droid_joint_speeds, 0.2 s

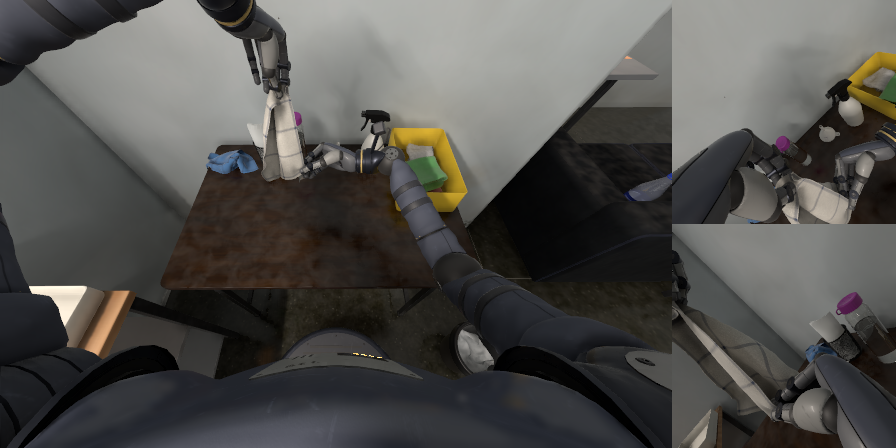R joints 37 6 -26 73 97 -64 13, 550 83 895, -52 84 -14, 85 53 0, 0, tips 15 42 126, 22 52 126, 4 48 126, -13 47 121, -28 49 109. L joints 111 37 -86 102 79 -82 56, 561 109 1080, 0 1 -100, -99 17 0, 0, tips 16 -43 122, 21 -57 124, 4 -57 125, -12 -53 122, -28 -55 110. Torso joints 604. Base. Head 0 57. Camera 120 0 1301, 54 0 -84, 0 -100 0

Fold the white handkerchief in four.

[0.03, 0.10, -0.09, 0.08, 0.00, 0.06, 0.08, 1.00, 0.000, 0.000, 0.000, 0.000, 0.000, 0.000, 0.000, 0.000, 0.000, 0.000, 0.000, 0.000, 0.000, 0.000, 0.000, -0.01, 0.02, 0.01, 0.01, 0.00, 0.02, 0.00, 1.00, 0.000, 0.000, 0.000, 0.000, 0.000, 0.000, 0.000, 0.000, 0.000, 0.000, 0.000, 0.000, 0.000, 0.000, 0.000, -0.001, 0.000, 0.000, 0.00, 0.00, 0.00]
